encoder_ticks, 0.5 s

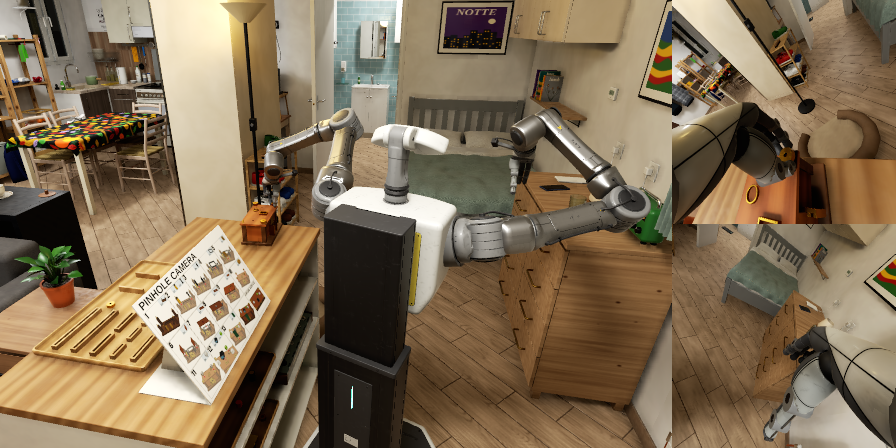R joints 76 71 -31 111 -102 102 -129, 546 -238 327, 0 0 -100, 100 0 0, 104, tips 9 -10 133, 25 112 135, 7 113 135, -11 113 131. L joints 112 38 123 100 -74 -49 -77, 416 696 118, -1 1 -100, -64 -77 0, 17, tips 16 -36 133, 25 -69 135, 6 -68 135, -11 -47 60. Torso joints 696. Base. Camera -930 -368 808, 79 44 -42, 49 -87 0
2911,2855,1699,3312,887,3208,585,104,9,-10,133,25,112,135,7,113,135,-11,113,131,3319,2475,3443,3184,1206,1494,1175,17,16,-36,133,25,-69,135,6,-68,135,-11,-47,60,696,0,0,2048

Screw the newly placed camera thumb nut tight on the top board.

2910,2855,1698,3312,886,3208,584,104,9,-10,133,25,112,135,7,113,135,-11,113,131,3288,2652,3478,2975,1066,1143,723,2,15,-44,131,24,-64,134,6,-62,133,-11,-46,61,697,0,0,2048
